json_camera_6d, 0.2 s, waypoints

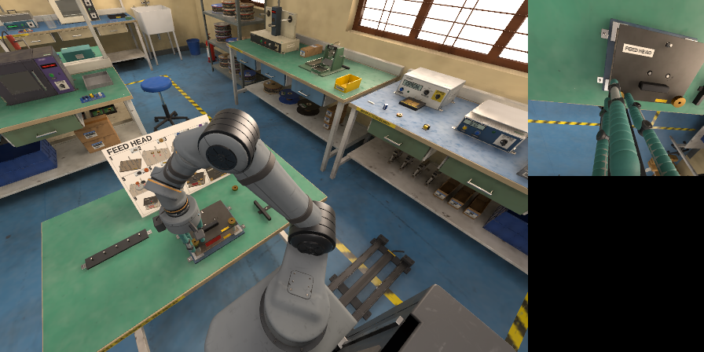R -236 223 725, 0 69 72, 3 -72 69, 35. Base. Camera 761, 0 -69 -72
{"arm": {"position": [-0.236, 0.223, 0.725], "rotation": [-1.000, -0.023, 0.017, 0.029, -0.720, 0.693], "gripper": 0.035}, "base": [0.000, 0.000, 0.000]}

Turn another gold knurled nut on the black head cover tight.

{"arm": {"position": [-0.236, 0.223, 0.725], "rotation": [-0.880, 0.341, -0.331, -0.475, -0.633, 0.611], "gripper": 0.035}, "base": [0.000, 0.000, 0.000]}
